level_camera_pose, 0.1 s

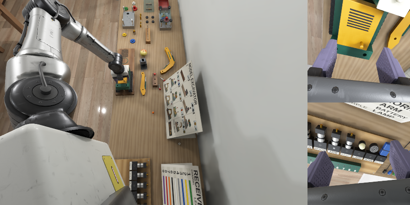R 30 727 -314, -1 100 -2, 50 -1 -86, 94. L -205 785 471, -1 100 1, 99 0 14, 67. Base. Head 61 69. Camera 937, 0 93 36, 100 0 0
R508682172499600498550499414094 L449696368499600501599500514067 B500500500 E500500

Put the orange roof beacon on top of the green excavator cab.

R508682172499600499550499414094 L455696356499600500595501531067 E499500
